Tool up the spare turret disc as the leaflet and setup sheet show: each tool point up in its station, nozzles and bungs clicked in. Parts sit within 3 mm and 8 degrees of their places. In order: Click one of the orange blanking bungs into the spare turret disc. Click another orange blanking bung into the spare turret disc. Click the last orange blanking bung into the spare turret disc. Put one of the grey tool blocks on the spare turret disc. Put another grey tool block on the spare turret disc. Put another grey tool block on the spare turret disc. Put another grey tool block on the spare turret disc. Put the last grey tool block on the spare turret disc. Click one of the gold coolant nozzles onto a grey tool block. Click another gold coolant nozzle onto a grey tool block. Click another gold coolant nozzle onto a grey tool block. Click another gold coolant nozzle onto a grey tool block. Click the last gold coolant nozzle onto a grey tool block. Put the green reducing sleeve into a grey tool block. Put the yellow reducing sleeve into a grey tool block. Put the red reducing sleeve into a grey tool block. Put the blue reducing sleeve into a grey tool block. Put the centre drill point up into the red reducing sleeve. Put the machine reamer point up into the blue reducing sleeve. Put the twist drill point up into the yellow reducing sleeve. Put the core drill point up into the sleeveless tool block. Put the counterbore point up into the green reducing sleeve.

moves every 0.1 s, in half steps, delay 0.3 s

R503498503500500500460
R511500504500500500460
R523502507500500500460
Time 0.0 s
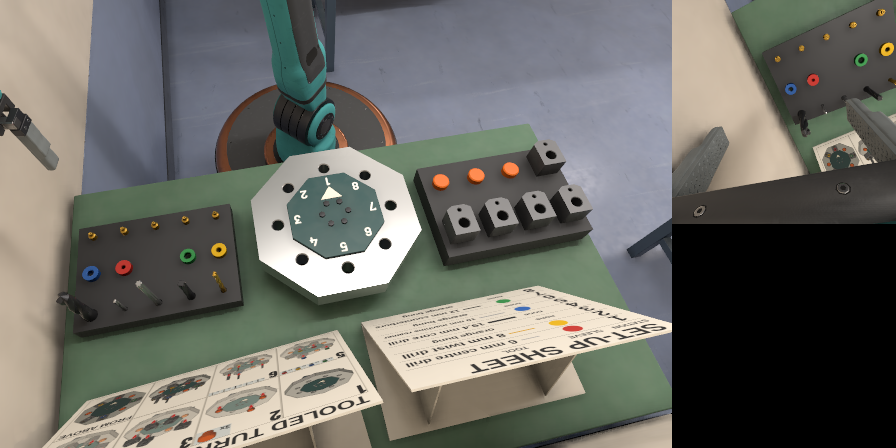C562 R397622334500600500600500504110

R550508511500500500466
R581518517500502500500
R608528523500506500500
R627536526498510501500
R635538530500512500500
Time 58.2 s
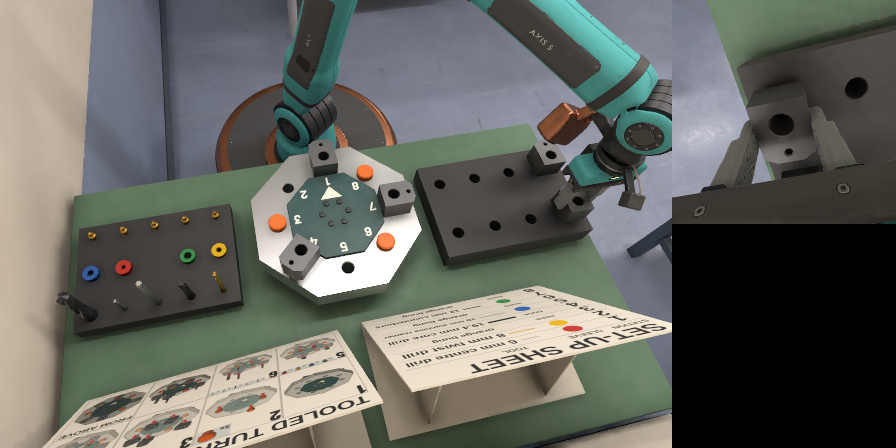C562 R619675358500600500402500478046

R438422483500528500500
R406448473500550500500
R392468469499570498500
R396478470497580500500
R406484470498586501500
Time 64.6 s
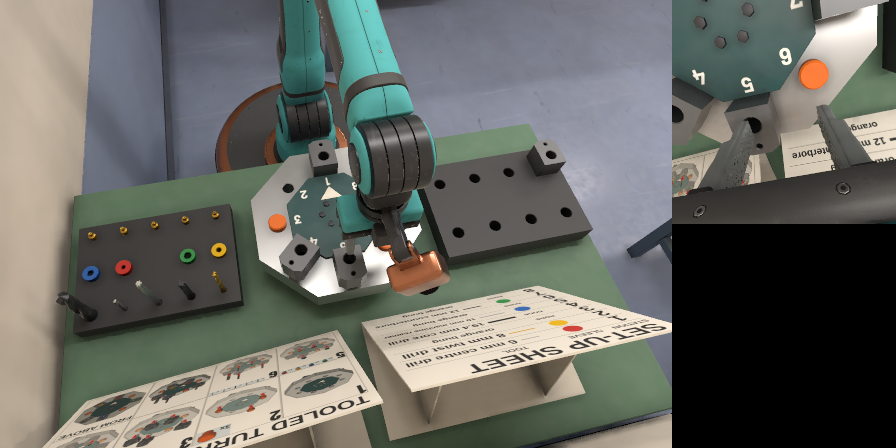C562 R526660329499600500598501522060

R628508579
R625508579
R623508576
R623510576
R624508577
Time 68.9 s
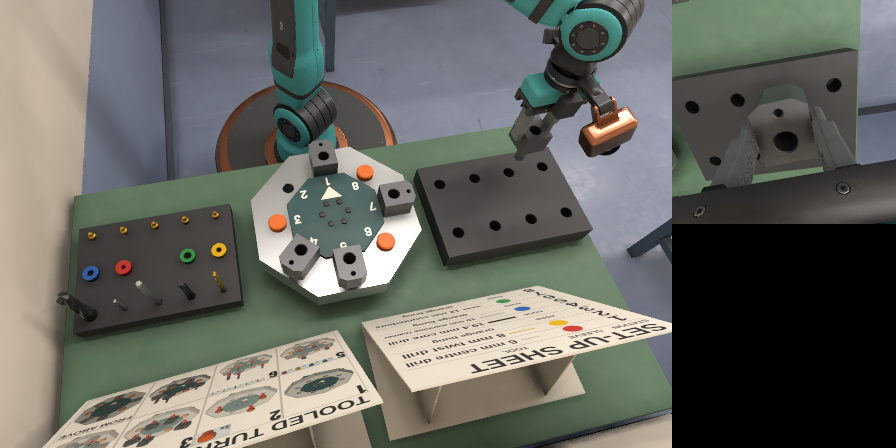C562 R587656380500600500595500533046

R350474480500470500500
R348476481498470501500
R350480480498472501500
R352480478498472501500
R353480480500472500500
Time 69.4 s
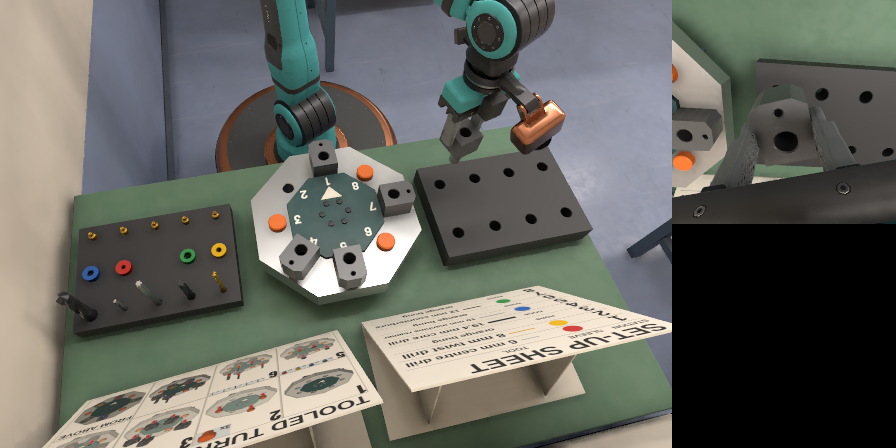C562 R553651374500600500585500553046

R353478480498472501500
R351478481498472501500
R350480483500472503500
R350486483500472503500
R354498479500474503500
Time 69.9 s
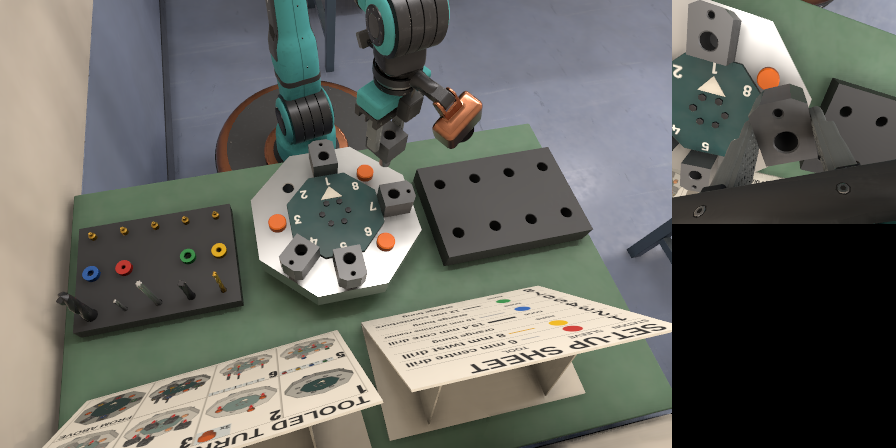C562 R520647369501600500571500571046

R362514475500476503500
R388536480501482502500
R420554487
R456552497498496501500
R480538504498498501500
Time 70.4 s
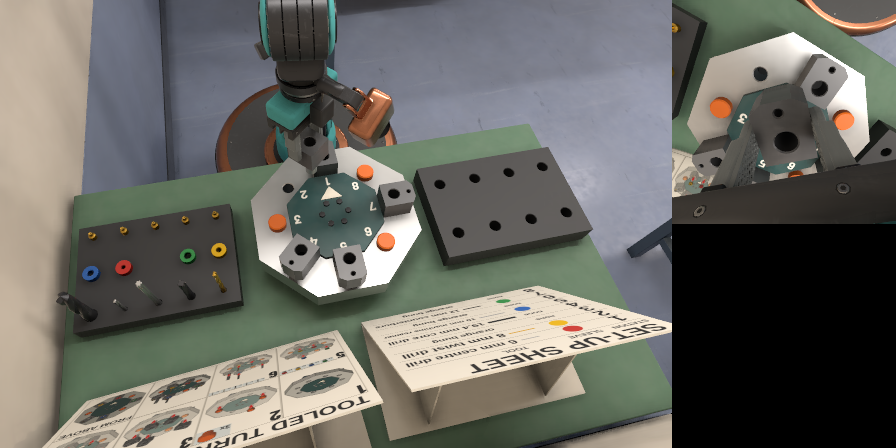C562 R488650363500600500555500583046

R494516505
R500504503
R500496500
hold
hold
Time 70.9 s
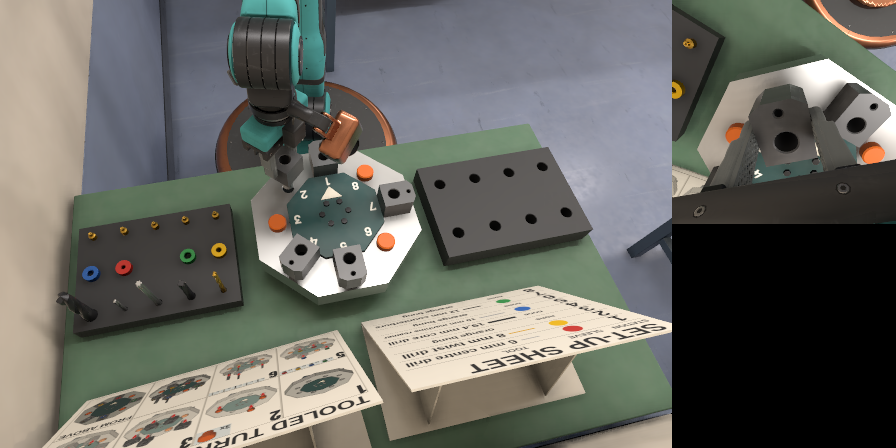C562 R483658363500600500554500584046

R498498504
R498500504
R498502504
R498502501
R498504501
R498506501
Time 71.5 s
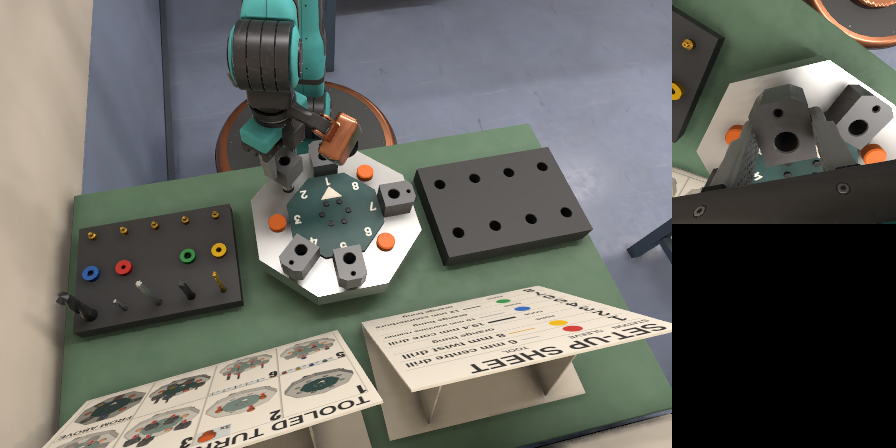C562 R482660363500600500554500584046

R500510503
R501516502
R498522501
R498524501
R498524501
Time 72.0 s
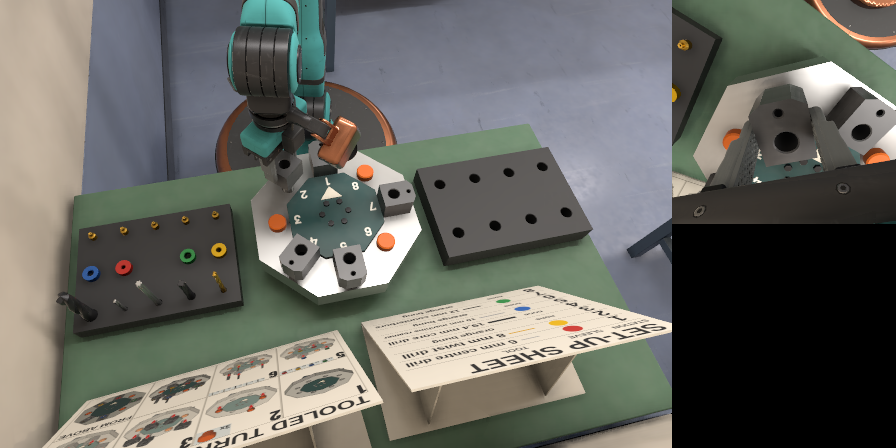C562 R482663363500600500554500584046

R498524501
R498518504
R498510504
R498504504
hold
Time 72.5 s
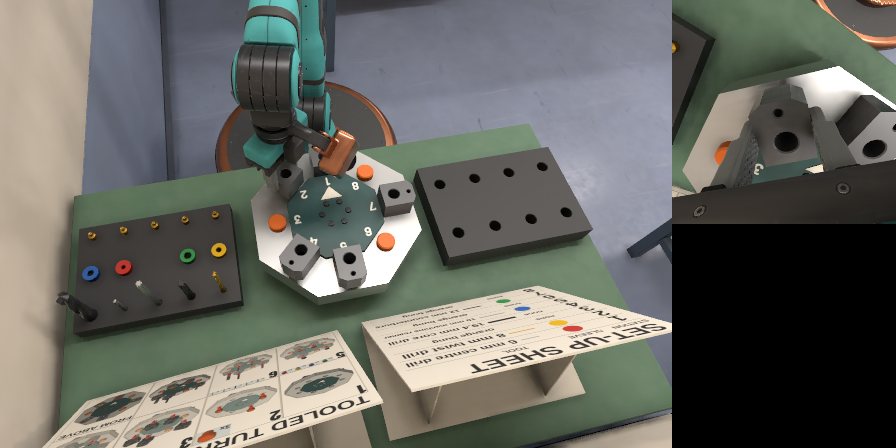C562 R482670363500600500554500584046

hold
R497502503500500500514
hold
hold
hold
R501490502
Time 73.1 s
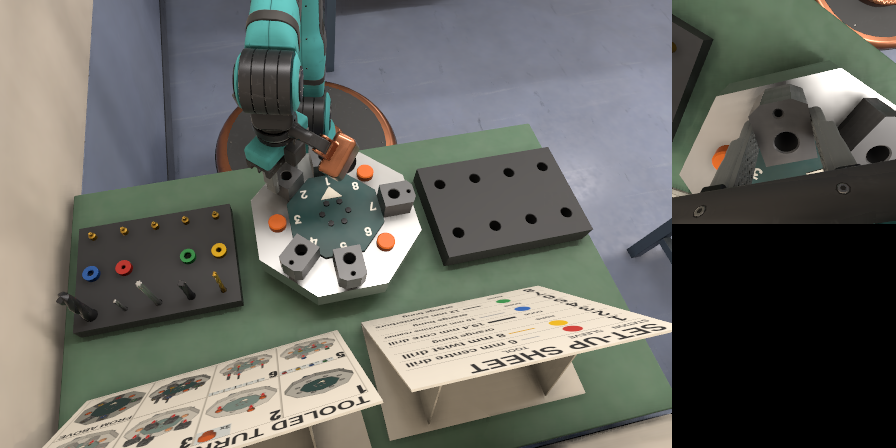C562 R482671363500600500554500584056

R501476502
R490458498500504500468
R467444491500512500500
R433448477500530500500
R388460460498552501500
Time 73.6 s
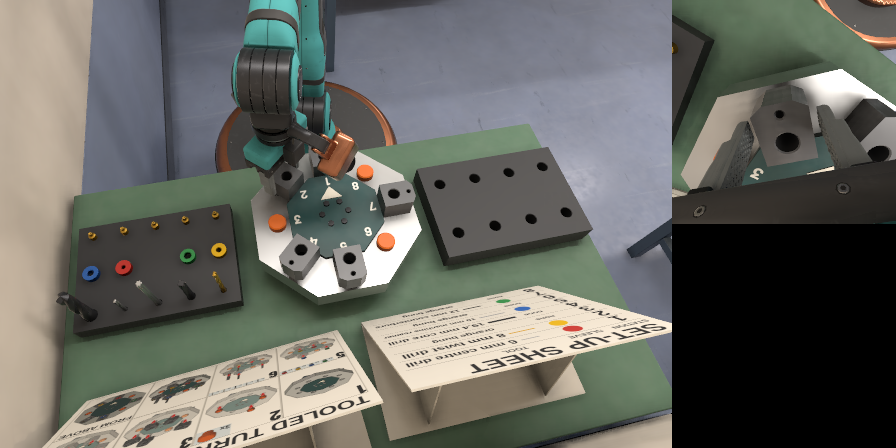C562 R482668363500600499554500584056

R368502455500570503500
R369534462500578503500
R391556470500572503500
R424572482500558503500
R457572491500538503500
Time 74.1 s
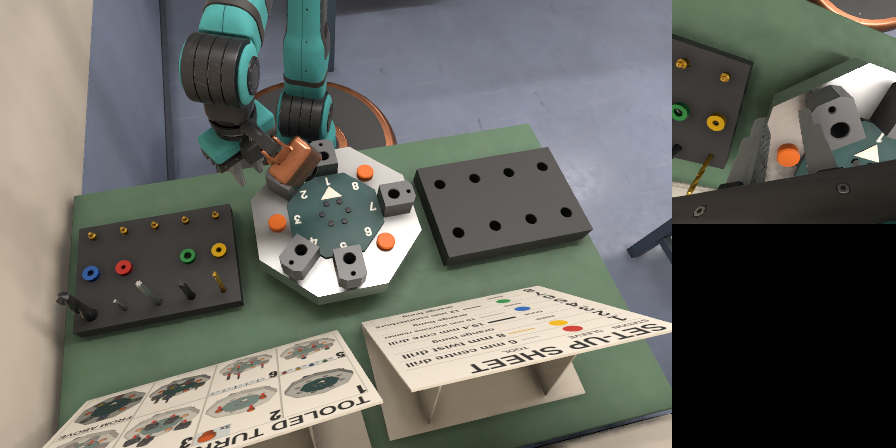C562 R463662356501600500579499561028

R482558497
R494536499498506501500
hold
hold
hold
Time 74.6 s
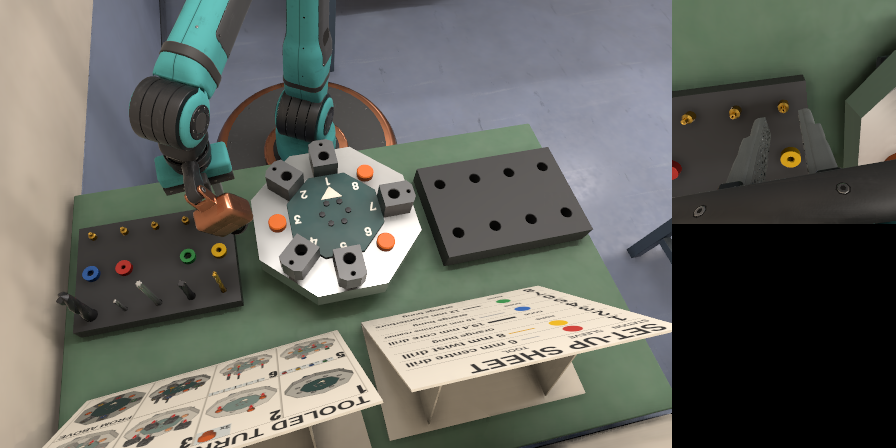C562 R449677352500600500595500531028

hold
hold
hold
R501500502
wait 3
R503516500
R503534497
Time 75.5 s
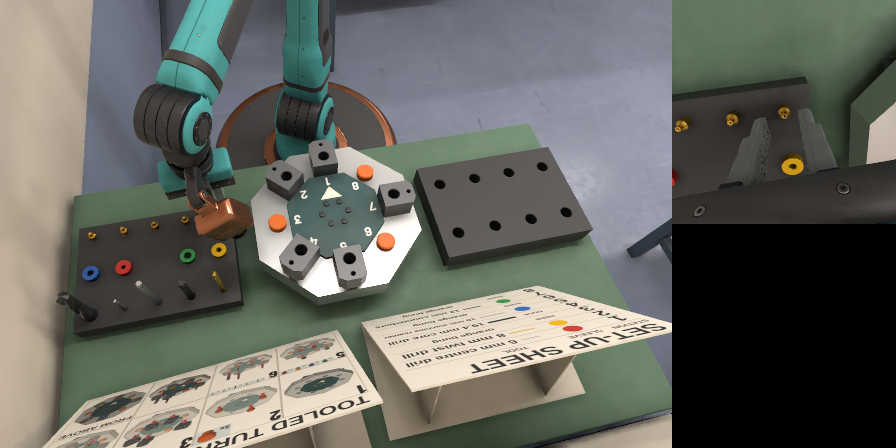C562 R450678352500600500595500531028

R502542499
R500536500
R500520503
hold
R501500502
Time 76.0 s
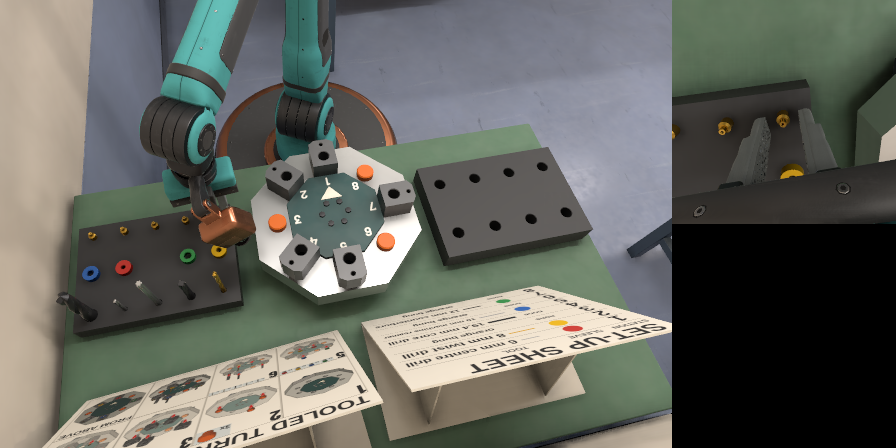C562 R450685352500600500595500530028

hold
hold
R501498502500500500472
hold
hold
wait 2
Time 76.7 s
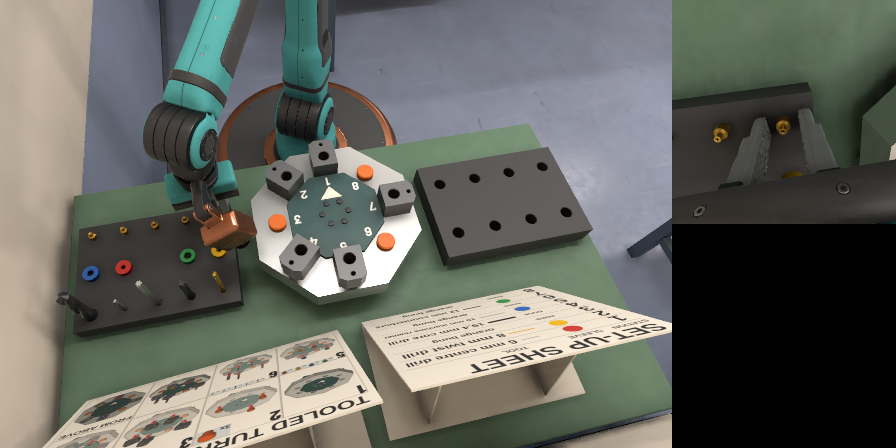C562 R450686352500600500595500530018

hold
R500490503
R500478503
R500454503
R504430505
R520408512
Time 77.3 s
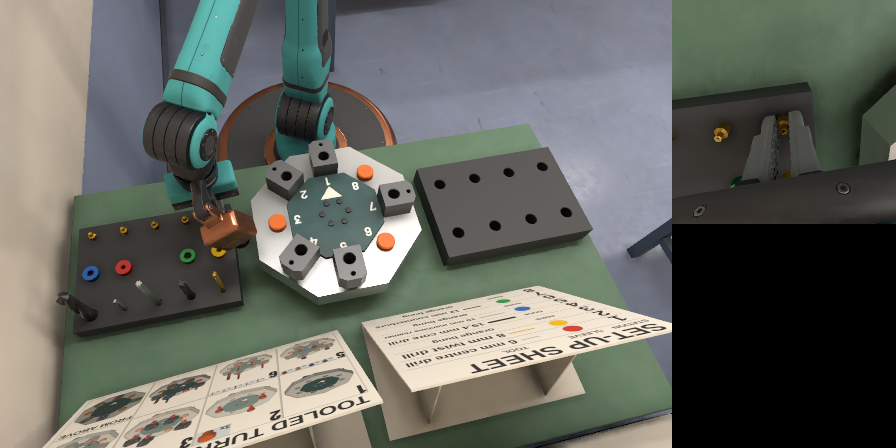C562 R450685352500600500595500531011

R546396525
R575402539
R601424555
R618446564
R625460569
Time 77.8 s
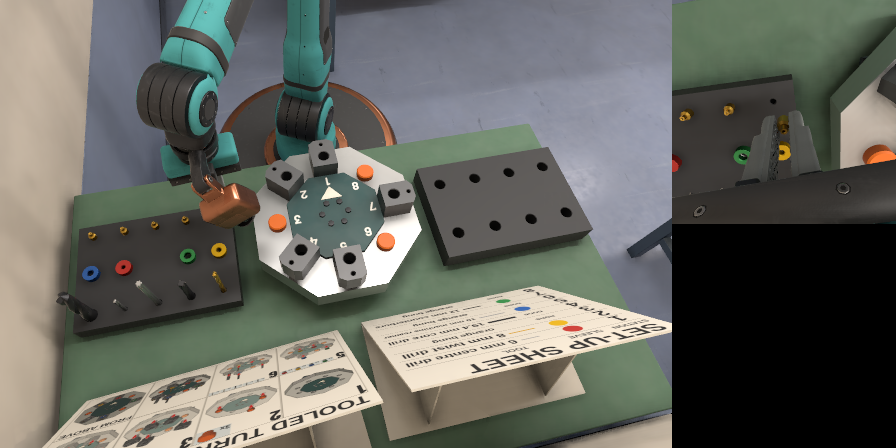C562 R457666356500600500595501530011

R626468570
R626478570
R615494566
R598512557
R571522543
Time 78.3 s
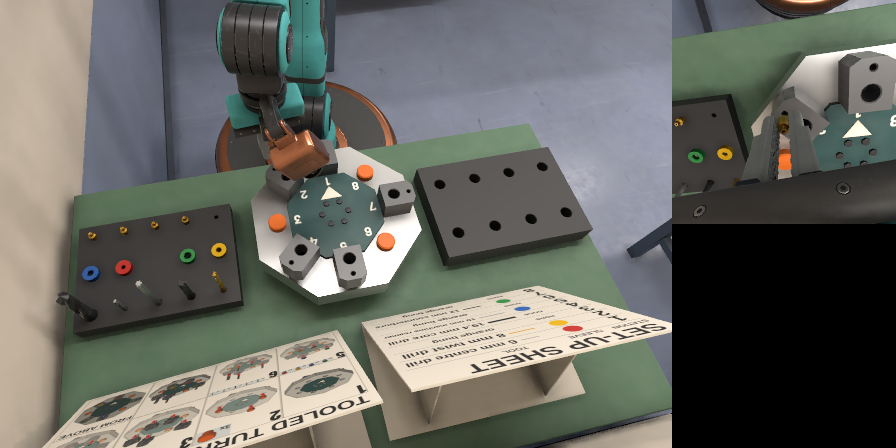C562 R484656371499600500595501530011

R541528526
R519522511
hold
hold
hold
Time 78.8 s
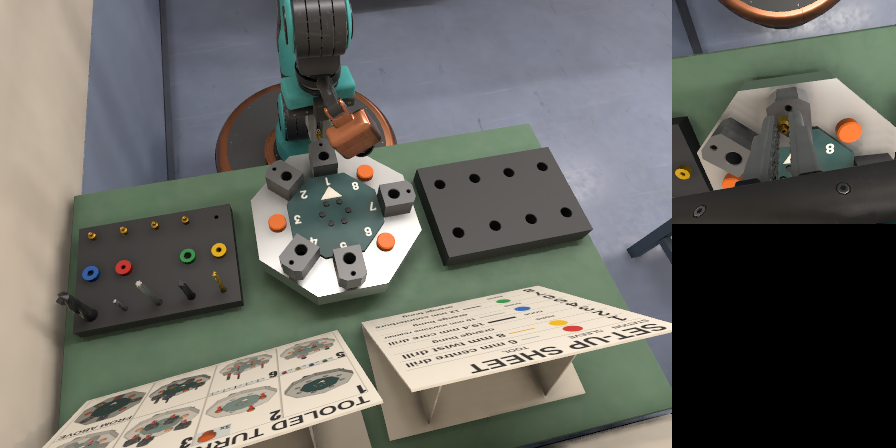C562 R499660380500600500595500530011

R503502503
R504506505
R501508504
R500508503
R498506501
R500506500
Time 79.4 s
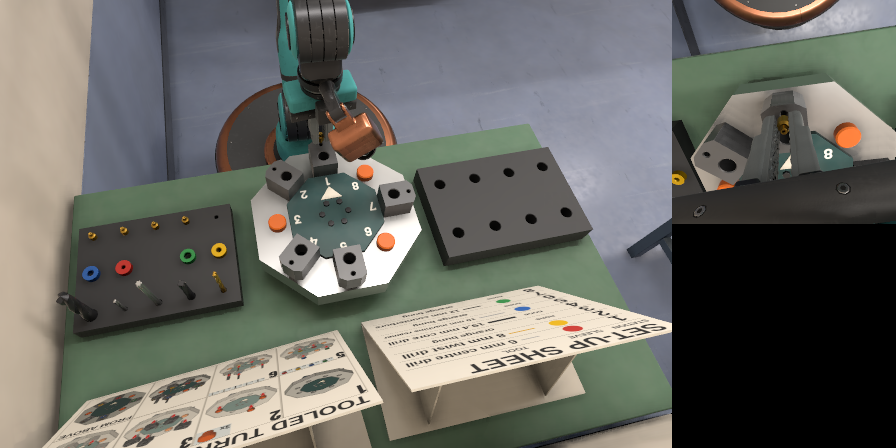C562 R499662380500600500595500531011

R501504502
R500506503
R500512503
R500518503
R500520503
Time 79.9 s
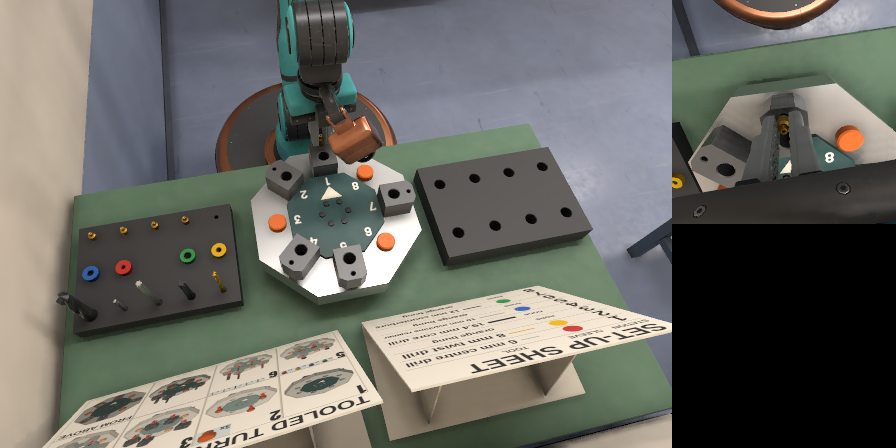C562 R499663380500600500595500530011

R500518503
hold
R500510503
R500504503
R500500503
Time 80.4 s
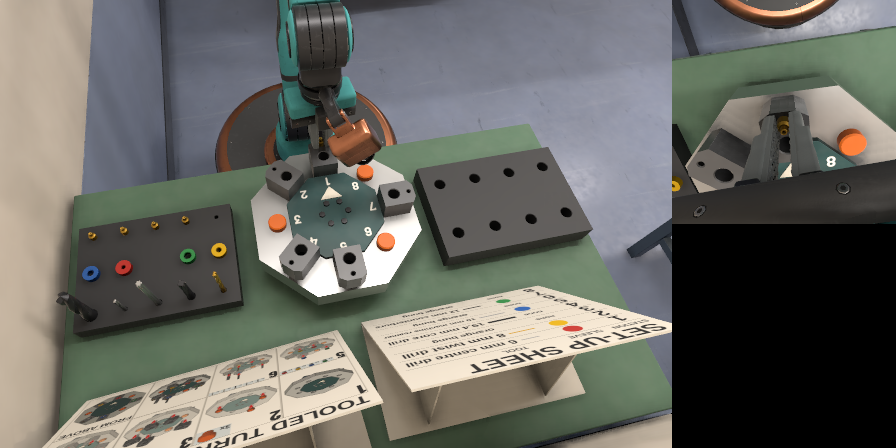C562 R499665380500600499595500531011

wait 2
R501498502500500500509
hold
R501496502
R500494503500500500509
hold
R500494503500500500509
hold
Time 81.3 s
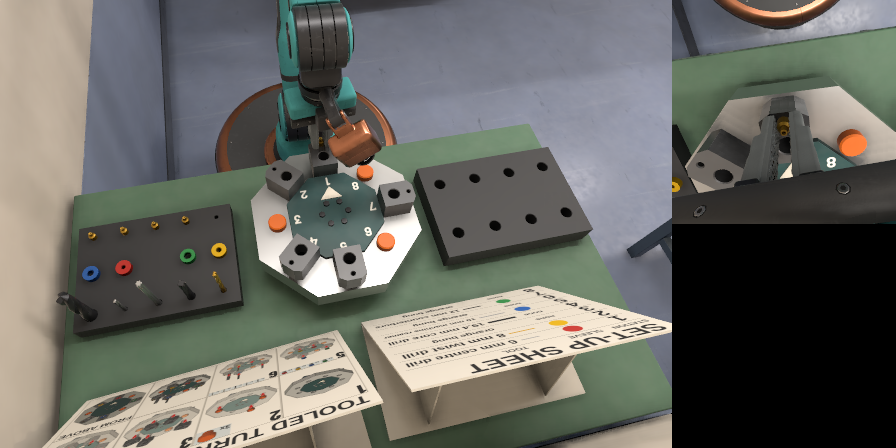C562 R499665380500600500595500531012

hold
R501496502500500500516
hold
R501496502
R498486501
R494472499
R473462489
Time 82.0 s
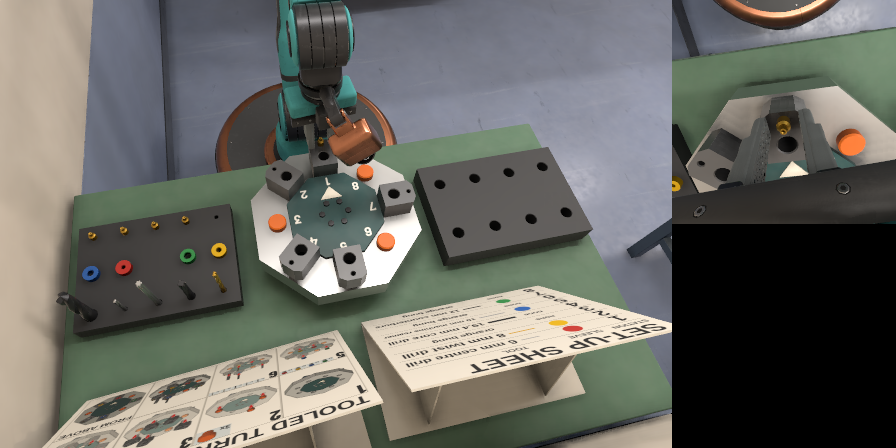C562 R499665380500600500595500531028

R447460476
R419474463
R400492455
R389508448
R386518445
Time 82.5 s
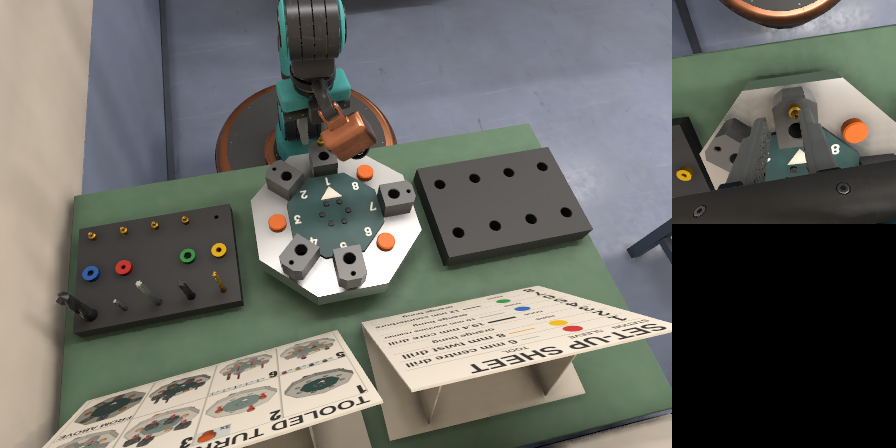C562 R493658377500600500595500531028

R386522445
R386522445
R384522445
R382526446500502503500
R383532448
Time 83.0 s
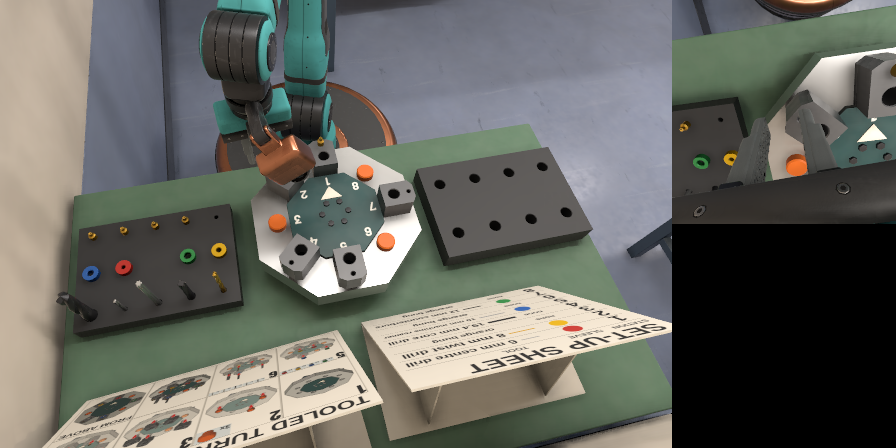C562 R469661365501600500595499531028

R390542453
R409556460
R431564471
R458556483
R478538492
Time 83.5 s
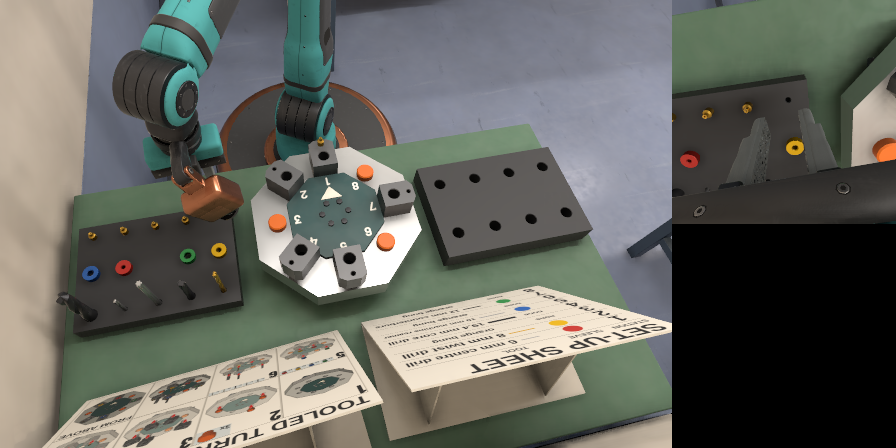C562 R443668352501600500596499530028

R493520498
hold
R501500502
hold
hold
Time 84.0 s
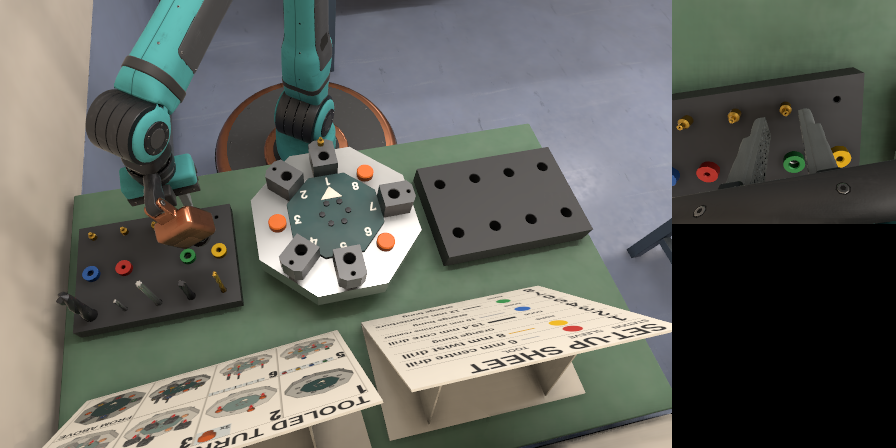C562 R436678349500600500595500530028

R503516503
R505532503
R505540503
R505532503
R503520503
hold
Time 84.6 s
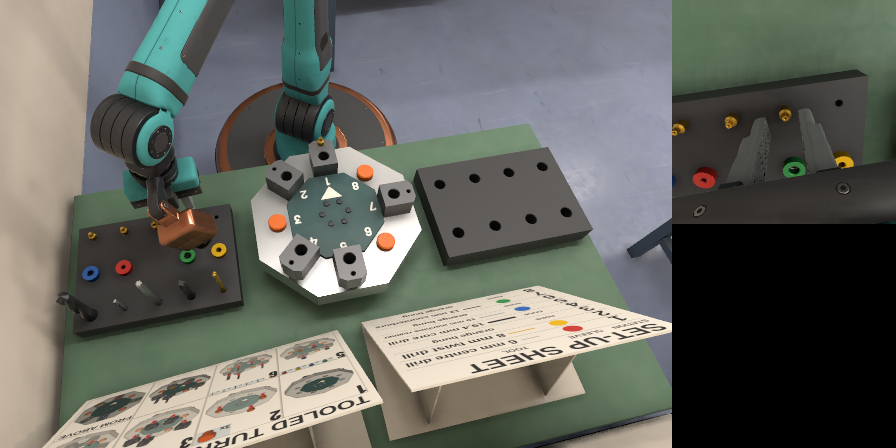C562 R436682349500600500595500530028

hold
hold
R501498502500500500472
hold
hold
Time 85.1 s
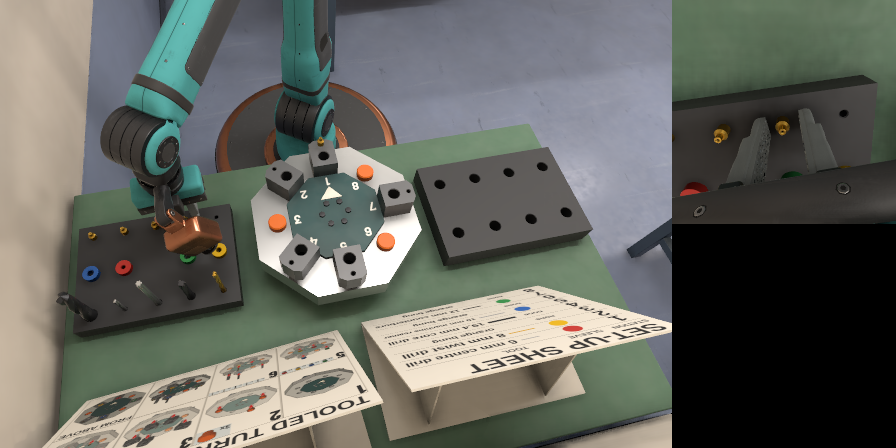C562 R436686349500600500595500530028

R501498502
R501496502
R501484502
R503468500
R511444504
R526424510
